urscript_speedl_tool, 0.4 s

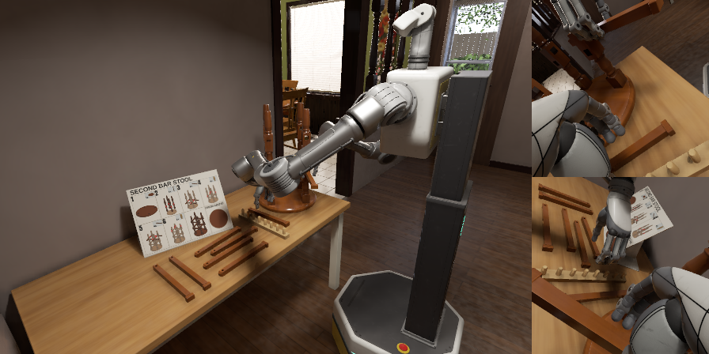R 185 586 1406, 3 100 0, -100 3 -7, 40, tips 14 22 134, 25 79 136, 6 78 135, -11 79 132. L -36 669 1281, 0 100 0, -65 0 -76, 70, tips 12 -8 134, 25 -94 135, 6 -94 135, -11 -94 131. Base. Camera 1411, -2 39 92, 100 4 0

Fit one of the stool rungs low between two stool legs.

speedl(in_tool([0.010, -0.002, 0.001, 0.00, 0.00, 0.00]), a=5) # right
rq_move(146) # right
set_thumb([0.000, 0.000, 0.000]) # right
set_index([0.000, 0.000, 0.000]) # right
set_middle([0.000, 0.000, 0.000]) # right
set_ring([0.000, 0.000, 0.000]) # right
speedl(in_tool([0.000, 0.000, 0.000, 0.00, 0.00, 0.00]), a=5) # left
rq_move(83) # left
set_thumb([0.000, 0.000, 0.000]) # left
set_index([0.000, 0.000, 0.000]) # left
set_middle([0.000, 0.000, 0.000]) # left
set_ring([0.000, 0.000, 0.000]) # left
set_base([0.000, 0.000, 0.000])
